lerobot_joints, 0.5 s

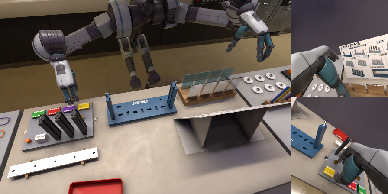R joints 25 71 41 120 70 -92 25, 571 -575 109, -1 0 -100, 99 -17 -1, 50, tips 22 25 153, 30 93 154, 6 97 154. L joints 125 47 -56 110 56 -99 66, 790 201 281, 22 -8 -97, -95 -24 -20, 119, tips 21 14 152, 30 -130 154, 6 -130 154. Torso joints 277. Camera 1136 -459 669, -57 27 -78, 41 91 2
{"right_j1.pos": 25.4, "right_j2.pos": 71.3, "right_j3.pos": 41.4, "right_j4.pos": 120.2, "right_j5.pos": 69.8, "right_j6.pos": -92.0, "right_j7.pos": 24.7, "right_grip.pos": 42, "right_thumb_x.pos": 21.8, "right_thumb_y.pos": 25.2, "right_thumb_z.pos": 152.7, "right_index_x.pos": 29.7, "right_index_y.pos": 93.1, "right_index_z.pos": 154.4, "right_middle_x.pos": 5.9, "right_middle_y.pos": 97.1, "right_middle_z.pos": 153.9, "left_j1.pos": 125.5, "left_j2.pos": 46.8, "left_j3.pos": -55.5, "left_j4.pos": 110.5, "left_j5.pos": 55.6, "left_j6.pos": -99.2, "left_j7.pos": 65.8, "left_grip.pos": 100, "left_thumb_x.pos": 21.4, "left_thumb_y.pos": 13.5, "left_thumb_z.pos": 151.9, "left_index_x.pos": 29.9, "left_index_y.pos": -129.6, "left_index_z.pos": 153.6, "left_middle_x.pos": 5.8, "left_middle_y.pos": -130.1, "left_middle_z.pos": 154.5, "t1.pos": 277.5}

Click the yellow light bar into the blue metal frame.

{"right_j1.pos": 25.2, "right_j2.pos": 71.1, "right_j3.pos": 40.5, "right_j4.pos": 120.9, "right_j5.pos": 69.0, "right_j6.pos": -91.2, "right_j7.pos": 26.0, "right_grip.pos": 49, "right_thumb_x.pos": 21.8, "right_thumb_y.pos": 18.2, "right_thumb_z.pos": 152.7, "right_index_x.pos": 29.7, "right_index_y.pos": 97.1, "right_index_z.pos": 154.4, "right_middle_x.pos": 5.9, "right_middle_y.pos": 97.2, "right_middle_z.pos": 154.2, "left_j1.pos": 125.4, "left_j2.pos": 46.8, "left_j3.pos": -55.5, "left_j4.pos": 110.5, "left_j5.pos": 55.6, "left_j6.pos": -99.1, "left_j7.pos": 65.8, "left_grip.pos": 100, "left_thumb_x.pos": 21.4, "left_thumb_y.pos": 13.5, "left_thumb_z.pos": 151.9, "left_index_x.pos": 29.9, "left_index_y.pos": -129.6, "left_index_z.pos": 153.6, "left_middle_x.pos": 5.8, "left_middle_y.pos": -130.1, "left_middle_z.pos": 154.5, "t1.pos": 277.5}
